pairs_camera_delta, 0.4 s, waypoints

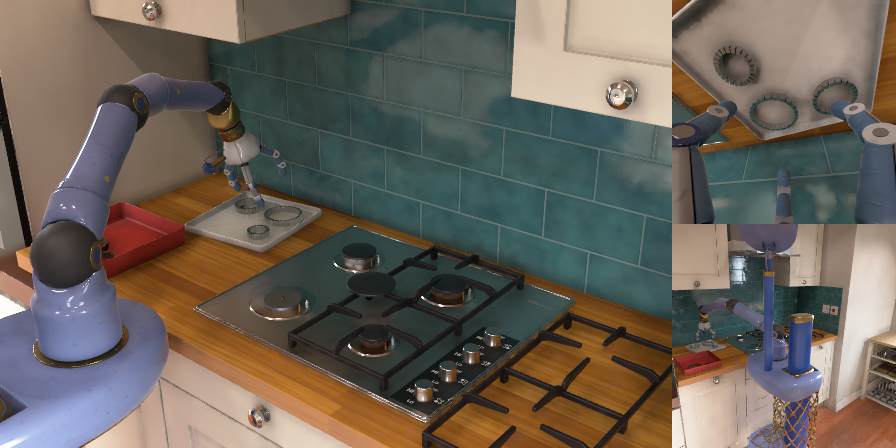R -181 -90 2087, 34 75 56, -8 -58 81, 116, tips 0 -66 147, 57 33 147, -57 33 147. Base. Camera 882, -3 -91 -42

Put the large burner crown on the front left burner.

position x=+70 y=-12 z=+21 rotation rx=+2.4 ry=+0.5 rz=-3.7 grip=+1 thumb thumb_x=+0 thumb_y=+0 thumb_z=+0 index index_x=+0 index_y=+0 index_z=+0 middle middle_x=+0 middle_y=+0 middle_z=+0 | base forward=+0 left=+0 turn_left=+0.0
